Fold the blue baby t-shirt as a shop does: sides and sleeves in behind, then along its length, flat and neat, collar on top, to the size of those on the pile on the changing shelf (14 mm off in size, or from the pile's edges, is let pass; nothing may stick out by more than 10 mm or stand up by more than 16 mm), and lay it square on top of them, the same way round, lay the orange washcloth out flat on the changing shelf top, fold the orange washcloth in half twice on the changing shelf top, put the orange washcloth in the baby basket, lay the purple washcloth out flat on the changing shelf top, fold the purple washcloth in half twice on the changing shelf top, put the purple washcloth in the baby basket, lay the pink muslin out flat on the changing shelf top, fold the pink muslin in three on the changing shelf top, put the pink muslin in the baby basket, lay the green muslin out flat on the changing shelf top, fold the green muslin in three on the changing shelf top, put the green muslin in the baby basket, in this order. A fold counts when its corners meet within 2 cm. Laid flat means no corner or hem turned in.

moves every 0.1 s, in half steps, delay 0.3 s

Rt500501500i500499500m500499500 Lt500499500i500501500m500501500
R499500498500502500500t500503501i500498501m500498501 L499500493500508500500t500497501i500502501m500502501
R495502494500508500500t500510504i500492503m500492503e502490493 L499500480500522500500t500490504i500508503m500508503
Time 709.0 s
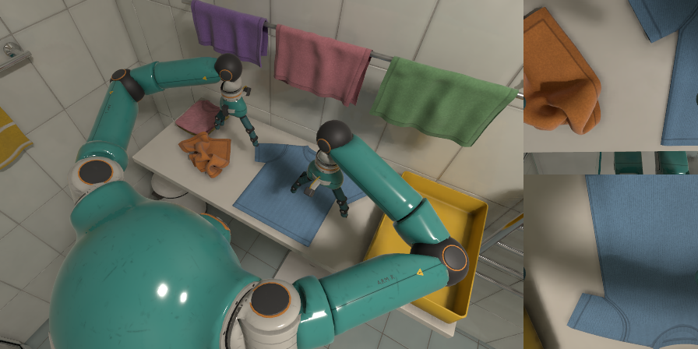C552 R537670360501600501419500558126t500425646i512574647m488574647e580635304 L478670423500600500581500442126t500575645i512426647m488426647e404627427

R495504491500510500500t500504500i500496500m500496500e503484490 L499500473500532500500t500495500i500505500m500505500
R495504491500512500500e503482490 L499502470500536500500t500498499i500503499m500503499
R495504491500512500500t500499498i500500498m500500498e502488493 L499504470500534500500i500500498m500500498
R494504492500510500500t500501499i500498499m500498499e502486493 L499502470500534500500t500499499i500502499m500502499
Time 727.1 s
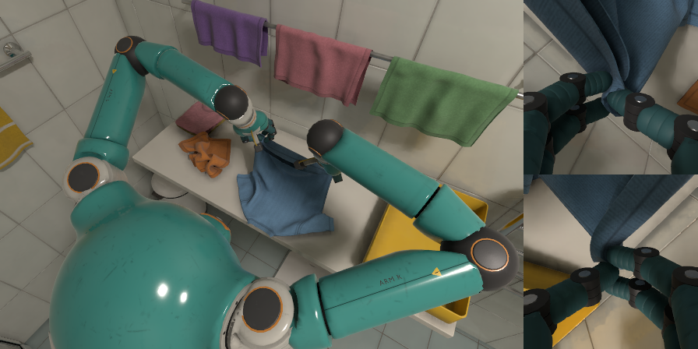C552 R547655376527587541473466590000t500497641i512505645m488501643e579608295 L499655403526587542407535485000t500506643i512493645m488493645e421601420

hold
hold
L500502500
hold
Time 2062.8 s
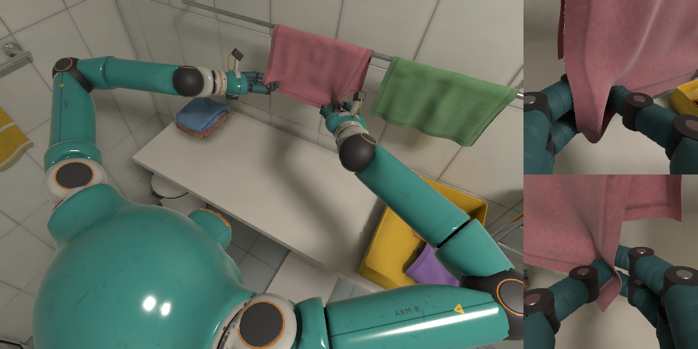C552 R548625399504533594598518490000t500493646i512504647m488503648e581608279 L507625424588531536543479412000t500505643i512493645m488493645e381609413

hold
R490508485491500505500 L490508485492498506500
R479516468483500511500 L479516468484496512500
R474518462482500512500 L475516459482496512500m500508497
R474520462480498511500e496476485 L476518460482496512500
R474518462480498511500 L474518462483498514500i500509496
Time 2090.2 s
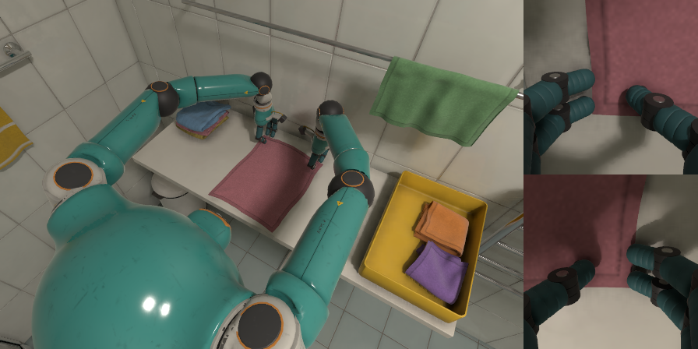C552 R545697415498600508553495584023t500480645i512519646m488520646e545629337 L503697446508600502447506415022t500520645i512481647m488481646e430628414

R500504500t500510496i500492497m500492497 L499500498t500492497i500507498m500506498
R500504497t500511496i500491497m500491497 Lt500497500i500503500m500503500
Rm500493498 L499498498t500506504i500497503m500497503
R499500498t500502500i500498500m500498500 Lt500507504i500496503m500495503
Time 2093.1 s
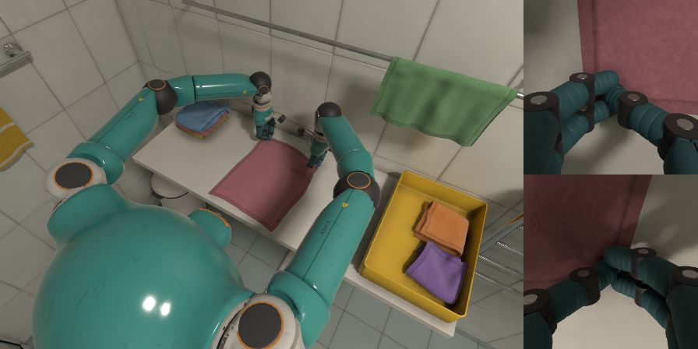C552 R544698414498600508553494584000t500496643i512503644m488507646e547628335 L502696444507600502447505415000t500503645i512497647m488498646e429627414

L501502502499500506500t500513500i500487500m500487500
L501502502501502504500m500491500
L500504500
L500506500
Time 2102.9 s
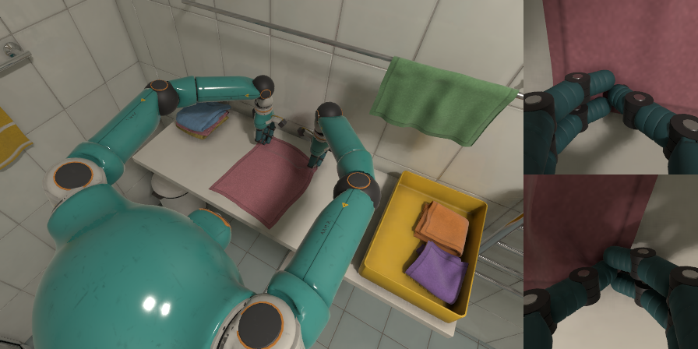C552 R544698414498600508553494584000t500496643i512503644m488507646e547628335 L500698441501600502447502415000t500506645i512495647m488494647e430627414

Lt500490495i500509496m500508496
Lt500486492i500513494m500511494
Lt500486493m500511495
hold
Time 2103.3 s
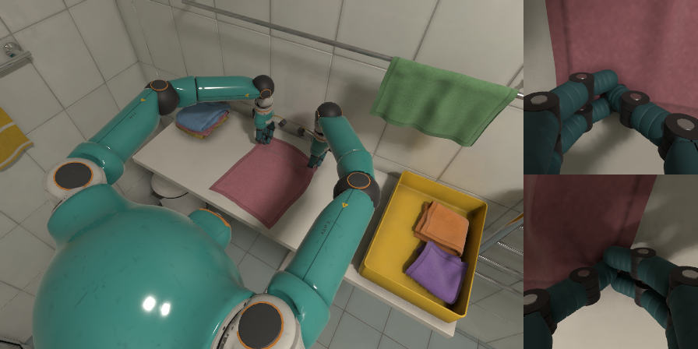C552 R544698414498600508553494584000t500496643i512503644m488507646e547628335 L500698441501600502447502415000t500504645i512498647m488497646e430627414

Lt500488494
hold
L500500500
L500496500
L500492500
L501490502
L502492503t500489494i500509495m500509496
L506492511t500497497i500502497m500502498
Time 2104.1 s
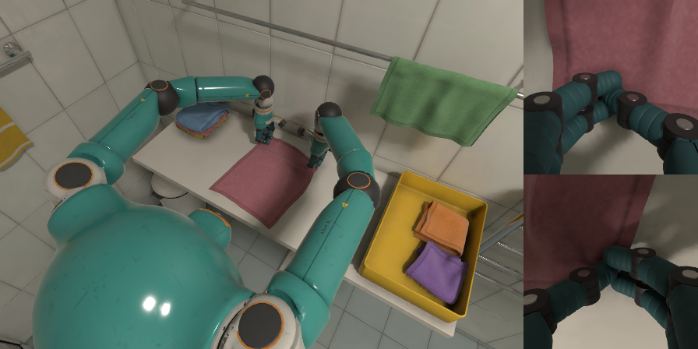C552 R544698414498600508553494584000t500496643i512503644m488507646e547628335 L500697441501600502447502416000t500502645i512500647m488498646e430627414

L510494515t500504500i500495500m500497500
L512494518t500516501i500488500m500487500
L513494520t500508502i500492501m500493501
L513492520t500513501i500486501m500488501
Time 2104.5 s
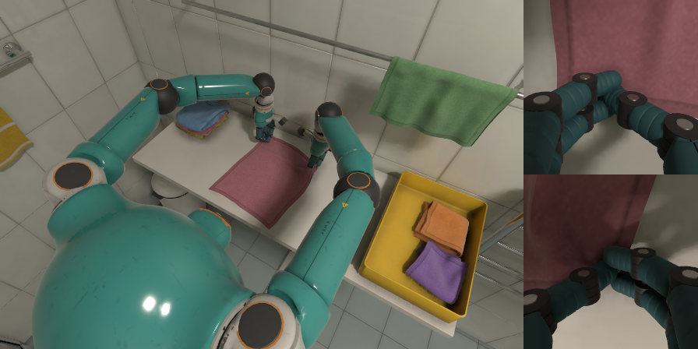C552 R544698414498600508553494584000t500496643i512503644m488507646e547628335 L501695443501600502447502416000t500503644i512499646m488497646e432626413

L510496515t500514500i500484500m500486500
hold
L500500503t500507500m500492500
hold
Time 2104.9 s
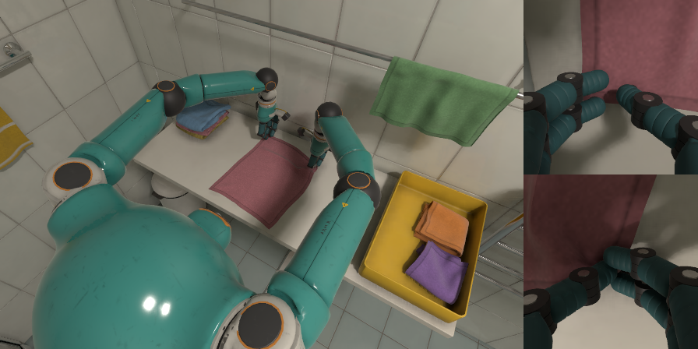C552 R544698414498600508553494584000t500496643i512503644m488507646e547628335 L504694447501600502447502416014t500516646i512486647m488486647e437626411

hold
L502504499
L502508499498500501500
L502512499
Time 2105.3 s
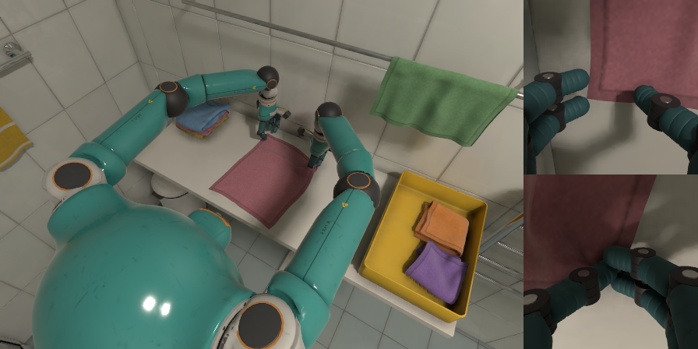C552 R544698414498600508553494584000t500496643i512503644m488507646e547628335 L504694447501600502447502416034t500526646i512476646m488476647e437626411

L502510499498500501500
L502508499
L502508499
L500508500
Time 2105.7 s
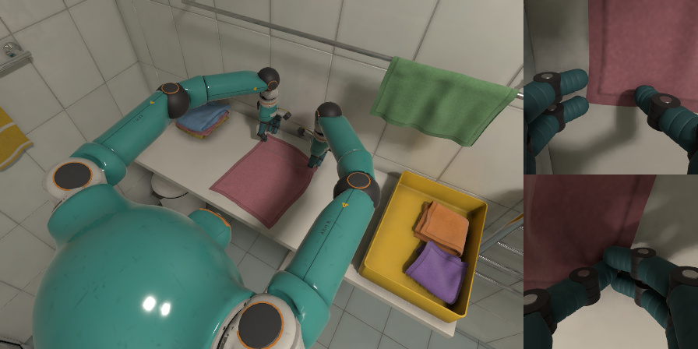C552 R544698414498600508553494584000t500496643i512503644m488507646e547628335 L504695447501600501447501416034t500526646i512475646m488475647e439627411

L500506500
L500506500
L500506500
hold
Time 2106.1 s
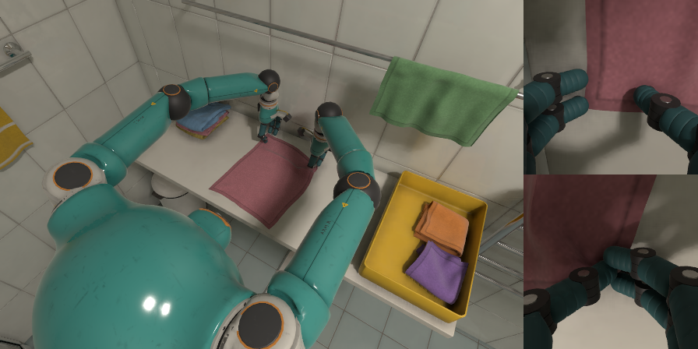C552 R544698414498600508553494584000t500496643i512503644m488507646e547628335 L504697447501600501446501416034t500526646i512475646m488475647e439628410

hold
Lt500499500
L499502498t500496499i500502500m500503500
L498502497t500492498i500505499m500506499
L498500497t500491498i500506499m500507499
L498500497t500488497i500509498m500509498
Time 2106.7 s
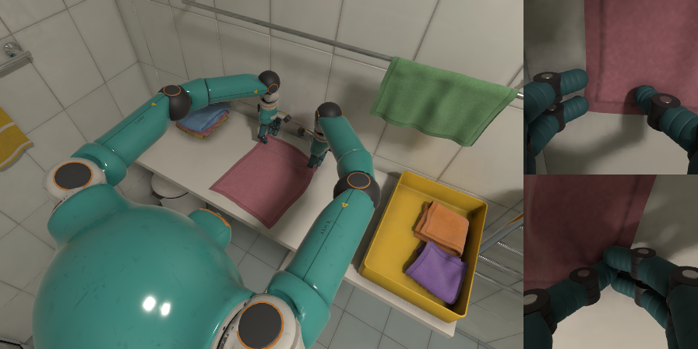C552 R544698414498600508553494584000t500496643i512503644m488507646e547628335 L504698447501600501447501416034t500526646i512475646m488475647e439629410

L498500497t500490497i500509498m500509498
L499500496t500492497i500508498m500508498
L499500496t500494498i500506499m500506498
L498500497i500505499m500505499
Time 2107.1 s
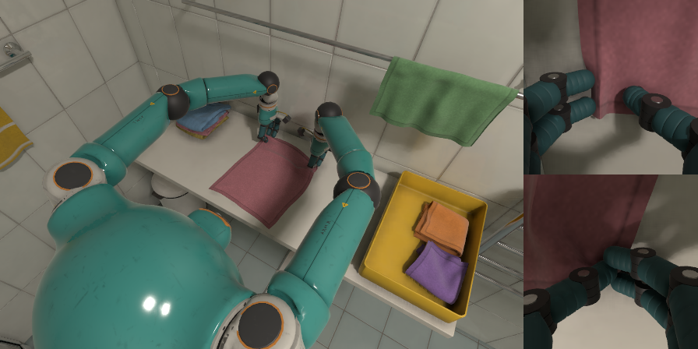C552 R544698414498600508553494584000t500496643i512503644m488507646e547628335 L504698446500600501447501415013t500514643i512483645m488484645e437628411

L498502497t500496500
L498502497i500503500m500503500
L498500497t500497500i500503500m500503500
L498500497t500497500i500504500m500504500
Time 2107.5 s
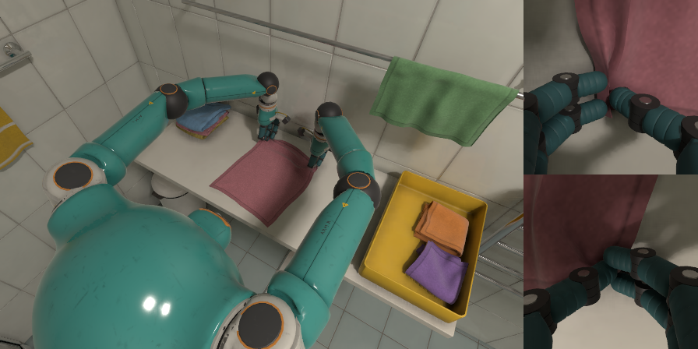C552 R544698414498600508553494584000t500496643i512503644m488507646e547628335 L503698445500600501447501415000t500507641i512490643m488491643e437628412

L498500497t500496499m500504499
L498502497t500496499i500504499m500504499
L499502496t500495499i500504499m500504499
L499502496i500504499
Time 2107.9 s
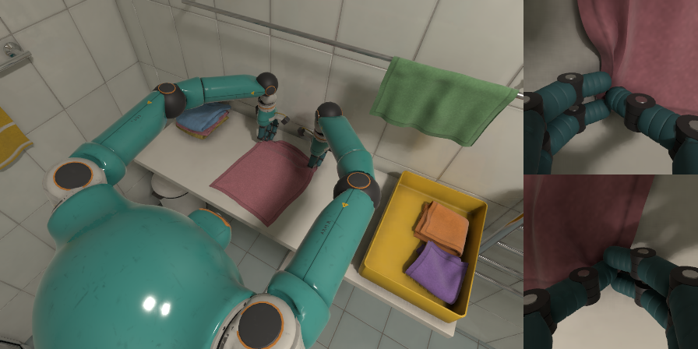C552 R544698414498600508553494584000t500496643i512503644m488507646e547628335 L503698444501600501447501416000t500505642i512493644m488494644e435628412

L498502497t500495498i500504499m500505498
Lt500495498i500504499m500506498
L499502498
Li500503499
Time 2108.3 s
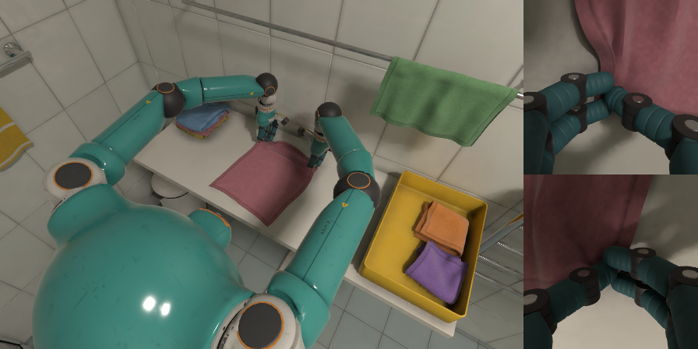C552 R544698414498600508553494584000t500496643i512503644m488507646e547628335 L502697443501600501447501416000t500503642i512495644m488494644e434628412

Lt500495498i500503499m500507498
hold
hold
Lt500494497i500504499
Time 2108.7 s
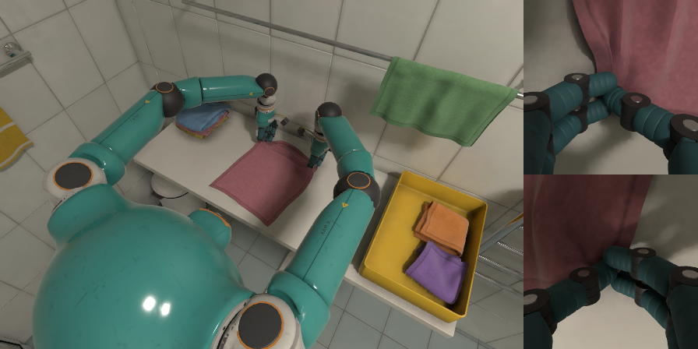C552 R544698414498600508553494584000t500496643i512503644m488507646e547628335 L502697443501600501446501416000t500503642i512497644m488495645e434628413

hold
L498502501
R502496499503500498500 L498496501502500496500m500507497
R500490497506500498500 L499488498504500489500e469484512
R499484498507500499500 L498482497507500487500
R498482497507500499500m500491496 L498480497506500488500i500504498
R498482497509500498500 L498480497504500486500
R500486497507500499500 L499484498506500488500
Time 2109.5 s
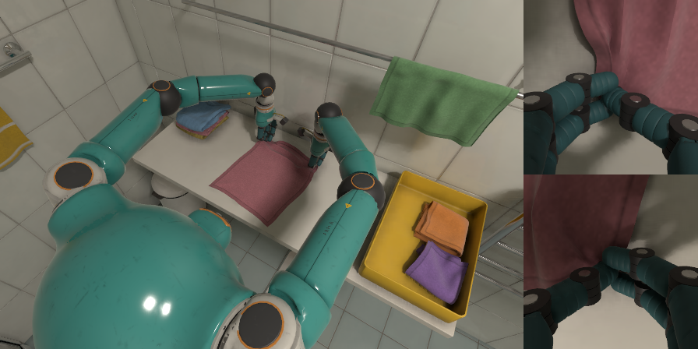C552 R544696413499599511553492584000t500497642i512502643m488507646e551627333 L502696443505600503447505416000t500502642i512497644m488497644e428625415

R499492498m500492497 L499490498504500492500
hold
hold
hold
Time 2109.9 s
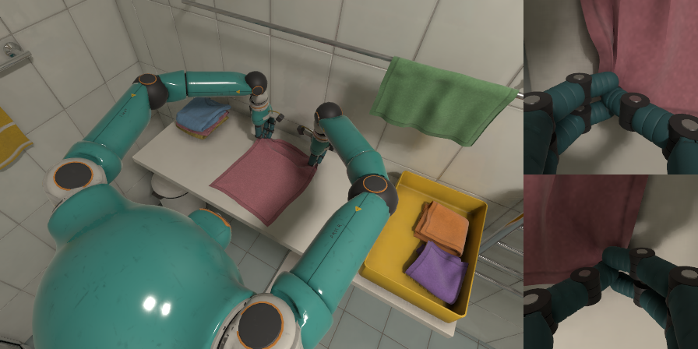C552 R544693413500599516553487584000t500497642i512502644m488506646e554625331 L502692443513599507447513416000t500502642i512497644m488497644e423623416

hold
Rt500506498m500494497
Ri500496499 L500502500
hold
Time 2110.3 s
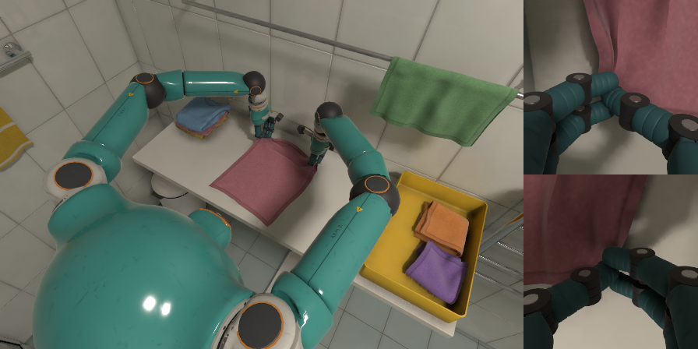C552 R544693413500599516553487584000t500498642i512502644m488504645e554625330 L502692442515599507448514416000t500502642i512497644m488497644e422623416

Ri500495498
Rt500506497m500494497
R500500500
Ri500495498 L500502500
R501500502494500499500t500502499i500498499m500497499 L500508500497500505500
R501500502490500500500t500495502i500504501m500503501 L501512502494500512500
R500502503487500500500t500488503i500510502m500509502 L502512503493500513500
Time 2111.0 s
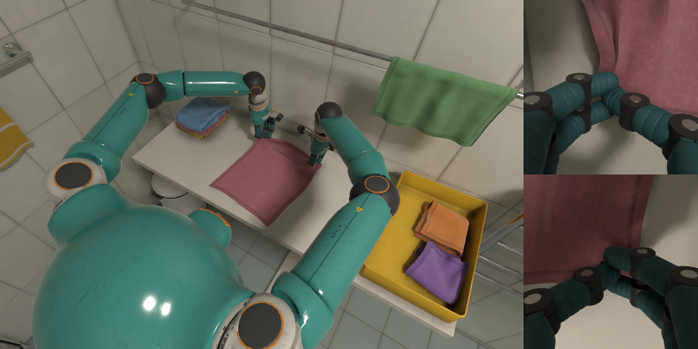C552 R544693413500599516553487584000t500498642i512503644m488503645e554625331 L502692442515599507448514416000t500502642i512497644m488497644e422623416

R500502503486500498500t500490503i500508502m500507501 L502512503494500512500
R498500501484500500500t500489502i500510502m500510501 L502512503494500512500
R498500501486500498500t500495500i500504500m500505500 L502512503494500512500m500505498
R500500500492500499500t500493500i500507500m500507500 L501506502496498508500t500498499i500501499m500501499
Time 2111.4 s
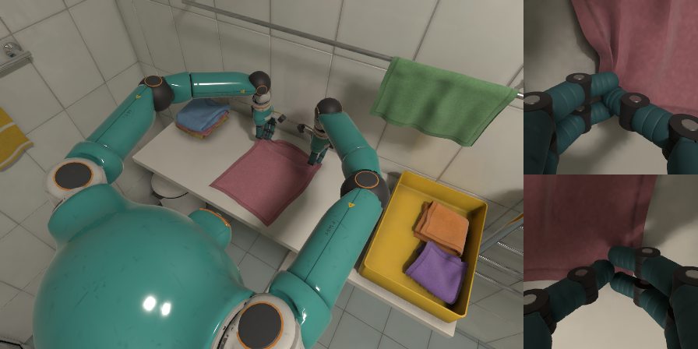C552 R544693413500600507553494584003t500489645i512510646m488509646e548625335 L502695443506600503447506416000t500502642i512497644m488497644e429625415

Rt500497500i500503500m500504500 Lt500505502i500495502m500495502
R500500500t500494500i500506500m500506500 L502498499t500514503i500488502m500487502
Rt500496500 L502498499t500511503i500492502m500491502
Rt500494500i500506500m500506500 L501498502t500514502i500487501m500487501
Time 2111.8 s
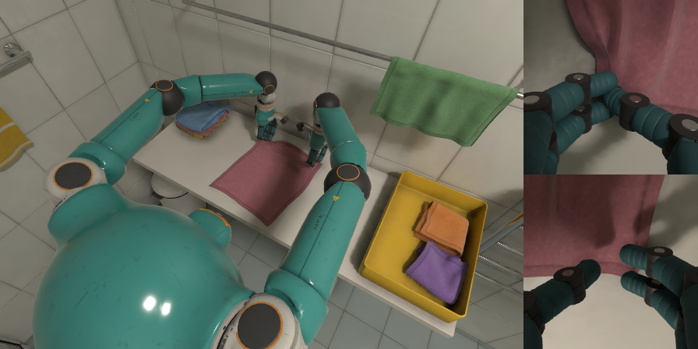C552 R544693413500600500553500585016t500483645i512516646m488516646e543626339 L502696443500600500447500415000t500502642i512496644m488497644e434626413

Rm500504500 L500498503t500505501i500495501m500495501
Rt500495500i500506500m500505500 L500494500t500511500i500489500m500489500
Ri500504500m500504500 L500488500t500504500i500496500m500496500
Rt500495500i500505500m500505500 L500486500t500511500i500489500m500490500
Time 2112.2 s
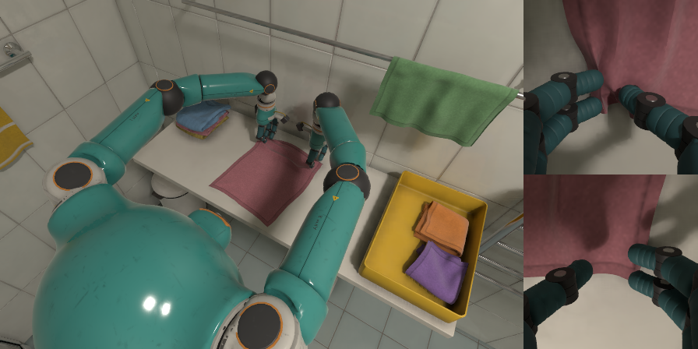C552 R544693413500600500553500585028t500477645i512522646m488522647e542626339 L502696443500600500447500415016t500517645i512484646m488484646e434626413

L500486500m500492500
hold
hold
hold
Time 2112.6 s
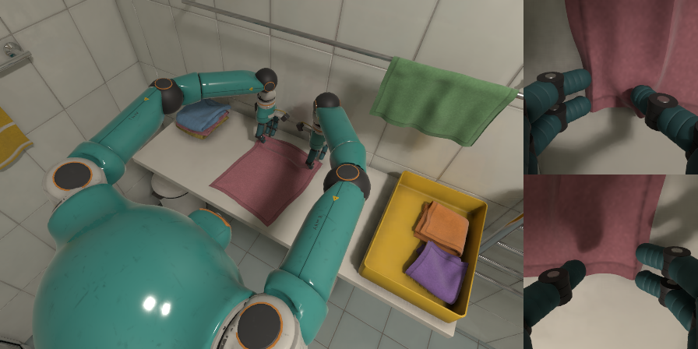C552 R544693413500600500553500585040t500471646i512528647m488528647e542626339 L502693443500600500447500415037t500528646i512474647m488474647e434624413

hold
R501506502 L500506500
R501514504 L500512500
R499518506 L500516500
R499516506 L500516500
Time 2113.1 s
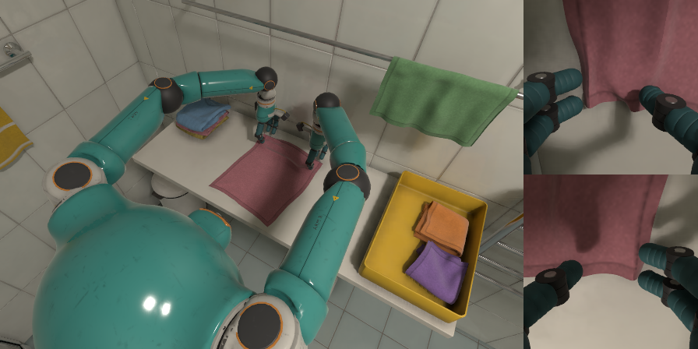C552 R544693413500600500553500585042t500470646i512529647m488529647e542626339 L502693443500600500447500415042t500530646i512471647m488471647e434624413

R500512503 L500512500
R500508500 L500510500
R500506500 L500506500
R500506500 L500506500
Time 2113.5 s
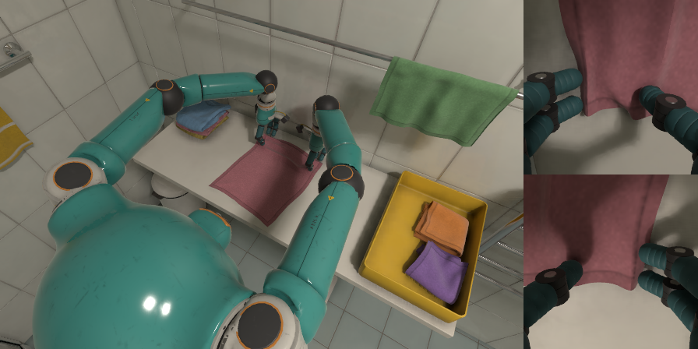C552 R544696414500600500553500585042t500470646i512529647m488529647e540628340 L502696443500600500447500415042t500530646i512471647m488471647e434626413

R500506500 L500506500
R500506500 L500506500
R500506500 L500504500
Rm500501500
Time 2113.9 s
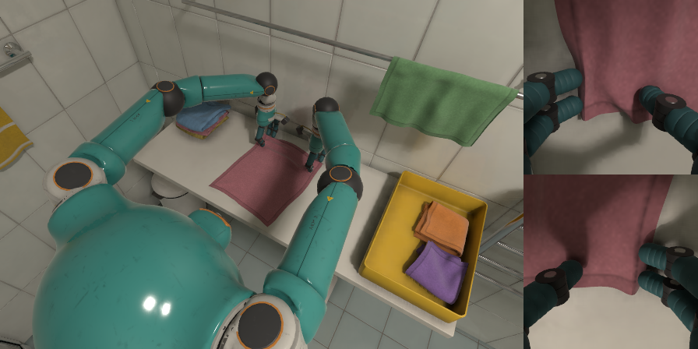C552 R544697414500600500553500585041t500470646i512529647m488528646e540629340 L502697443500600500447500415042t500530646i512471647m488471647e435627412

Ri500501500
hold
Lt500499500
R499506498t500505499i500496499m500496499 Lt500494499i500504499m500504499
R498506497t500510498i500492499m500493499 L499502498t500489497i500508498m500508498
Rt500513497i500490498m500490498 Lt500486496i500511498m500510498
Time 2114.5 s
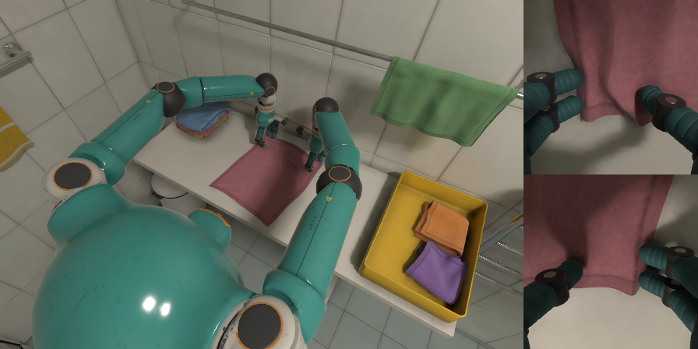C552 R544698414500600500553500585042t500470645i512529646m488529646e539629340 L502698443500600500447500415042t500530646i512471647m488471647e435627412

R498504497t500511497i500491498m500491498 L496500498t500489497i500509498m500509498
Rt500509498i500492499m500492499 Lt500492498i500508499m500507499
R499502496t500506499i500494500m500493500 L498498497t500494499i500506499m500506499
R499500496t500505500i500495500m500494500 L499500496i500505500m500506500
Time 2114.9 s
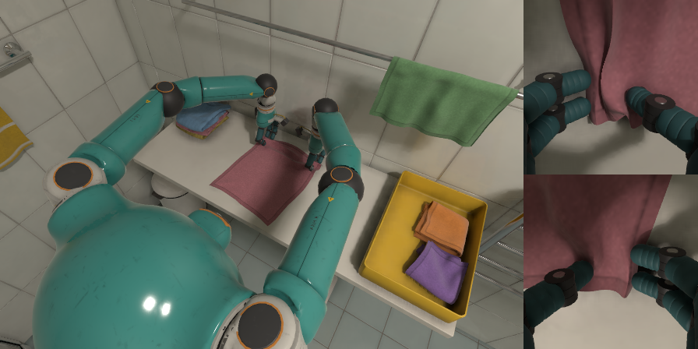C552 R544698414500600500553500585024t500480643i512521645m488522645e540629340 L502698443500600500447500415022t500518642i512479645m488479645e434627413

R499500496t500505499i500495499m500495499 L499500496t500496500i500504500
R498500497t500504499i500495499m500495499 L498500497t500496500i500504500m500504500
R498500497t500504500i500496500 L498500497i500505499m500504499
R498500497t500503500i500496500m500497500 L498500497t500496499i500506499m500504499
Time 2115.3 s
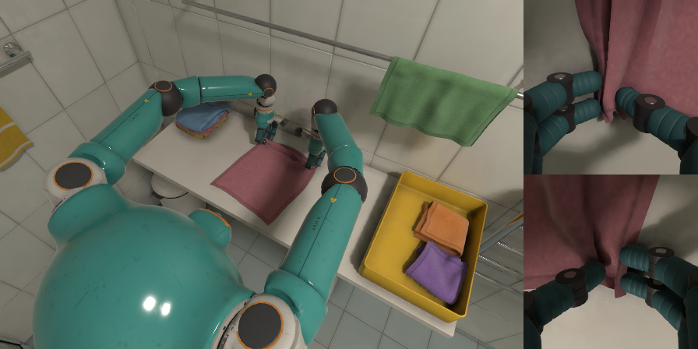C552 R543698413500600500553500585007t500489642i512513644m488513644e542629339 L501698442500600500447500415008t500511641i512486644m488487644e433627413

R499502496t500503500i500496500m500497500 L498502497t500495499m500504499
R499502496t500503499i500496499m500496499 L498502497i500506498
Rt500504499i500496499m500496499 L498502497t500494498i500507498m500503500
R498502497i500496499m500495499 L498502497i500508498m500503500
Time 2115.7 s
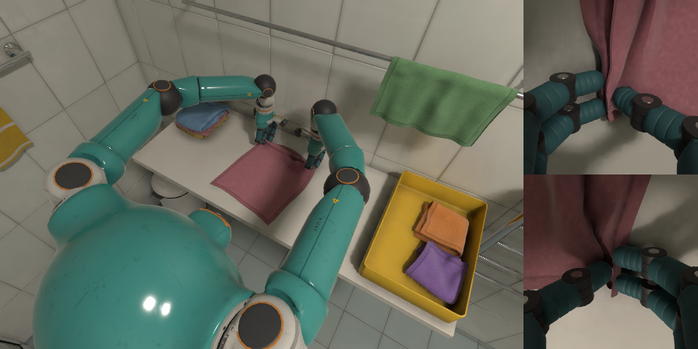C552 R543698412500600500553500585000t500492642i512509644m488510644e543629338 L501698441500600500447500415004t500510642i512487645m488490644e432627413

R498500497t500505499 L498502497t500494498
R498502497i500495499 Lt500495498i500506498m500503499
R498502497t500506498i500494498m500495498 L499500496t500494498i500505499m500504499
R498502497m500494498 Lm500505499
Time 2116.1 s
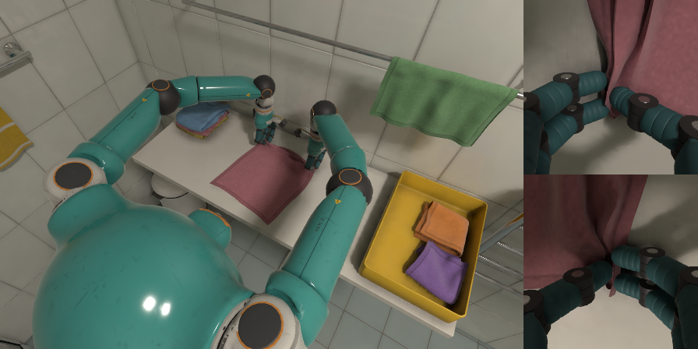C552 R542698411500600500553500585000t500492642i512509644m488509644e544628338 L500698441500600500447500415000t500508642i512490644m488491644e431626414

R499502496 L498502497
Ri500493498 Lt500493498i500506498m500506498
hold
Rt500506497 Lt500493497i500507498
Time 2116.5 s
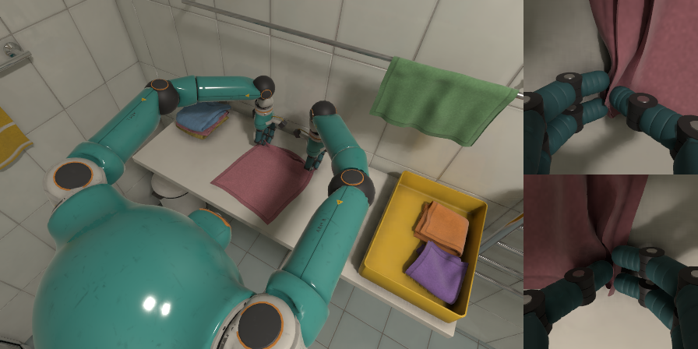C552 R542698411500600501553500585000t500493643i512509645m488509645e545628337 L500698440500600500447500415000t500508643i512491645m488491645e430626414

Rt500507497m500493498 Lt500493497m500507498
hold
Lt500492497i500508497
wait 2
R499496498506500501500 L500496500503502495500m500508497
R498490497513500500500 L499490498507502489500
R498486494516500500500i500493497 L496486498507500487500
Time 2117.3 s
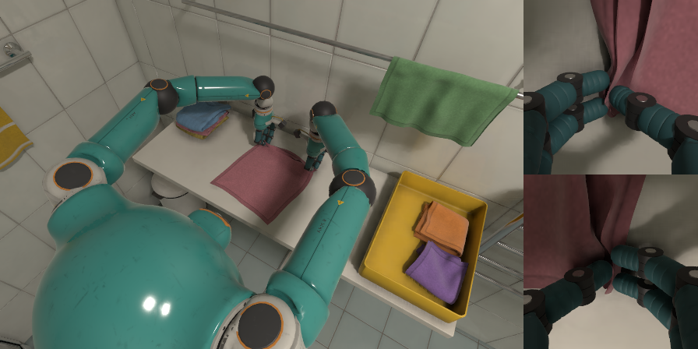C552 R542698410500600501553500585000t500492643i512508645m488508645e545628337 L500698440500600500447500415000t500507644i512491646m488491646e430626414

R497482492514500502500 L496482498506500488500t500492496i500508497
R497484492513500500500 L495484497506500488500
R495484494513500500500 L496484495506500488500
R494484492513500497500 L495484494508500488500
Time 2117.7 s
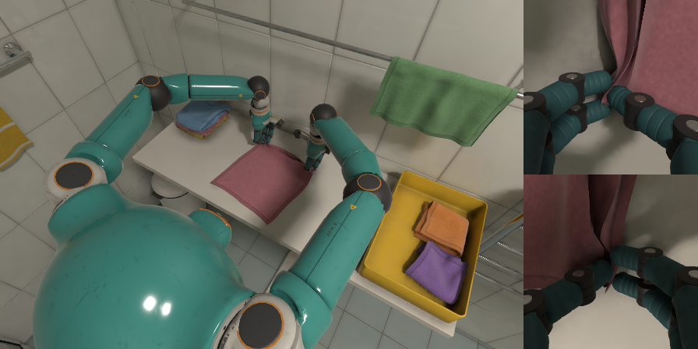C552 R541695410500599510553491584000t500493643i512508645m488508645e553626331 L499695439509600505447509416000t500506643i512492645m488494645e423624416

R491482489513500494500e523476477 L495484494510502490500m500506498
R490484487512500493500e521474478 L492484493513502490500
R489482486512500493500 L493484491514500492500
R486484483512500493500 L490484487512500493500
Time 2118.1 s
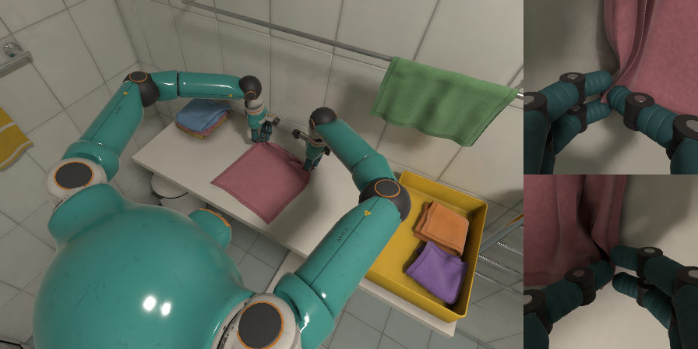C552 R540692408502598519553483583000t500493643i512508645m488508645e558623327 L499692439516598510448517416000t500506643i512493645m488494645e417622417

R486482483512500493500 L491480489512500493500
R491490489508500497500
L498498497502500499500
hold
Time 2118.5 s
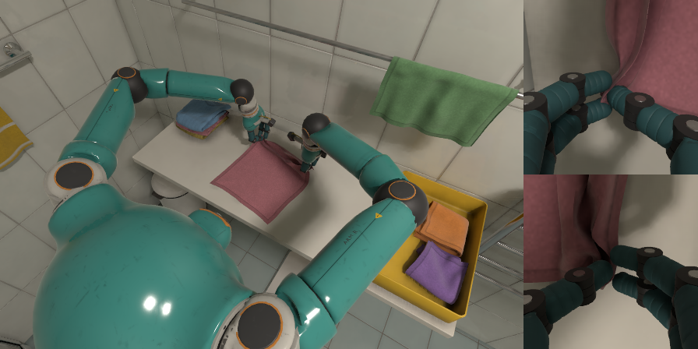C552 R537688405508595530551470581000t500493643i512508645m488508645e563617322 L497687437523595521449530419000t500506643i512493645m488494645e409619418

hold
hold
hold
hold
